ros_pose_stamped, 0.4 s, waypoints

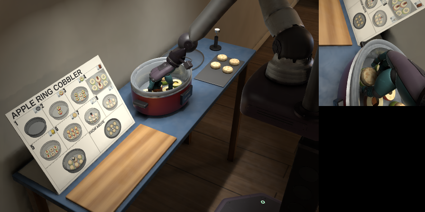R 518 54 75, 0 0 -100, 66 75 0, 39, tips 15 9 124, 15 84 126, 6 44 74, -10 40 66, -21 39 59. Base. Camera -172 1027 890, 47 -66 -59, -82 -57 -2
pose: {position: {x: 0.5177, y: 0.0544, z: 0.0751}, orientation: {x: 0.355, y: 0.935, z: 0.002, w: 0.000}}
gripper: {position: 0.0392}
thumb: {thumb_x: 0.0152, thumb_y: 0.0095, thumb_z: 0.1243}
index: {index_x: 0.0149, index_y: 0.0839, index_z: 0.1256}
middle: {middle_x: 0.0062, middle_y: 0.0436, middle_z: 0.0738}
ring: {ring_x: -0.0101, ring_y: 0.0405, ring_z: 0.0657}
little: {little_x: -0.0211, little_y: 0.0388, little_z: 0.0594}
base: {forward: 0.0000, left: 0.0000, turn_left: 0.000}

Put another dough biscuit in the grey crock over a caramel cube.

pose: {position: {x: 0.5160, y: 0.0238, z: 0.1780}, orientation: {x: 0.355, y: 0.935, z: 0.002, w: 0.000}}
gripper: {position: 0.0390}
thumb: {thumb_x: 0.0152, thumb_y: 0.0092, thumb_z: 0.1244}
index: {index_x: 0.0149, index_y: 0.0846, index_z: 0.1256}
middle: {middle_x: 0.0062, middle_y: 0.0436, middle_z: 0.0739}
little: {little_x: -0.0209, little_y: 0.0387, little_z: 0.0601}
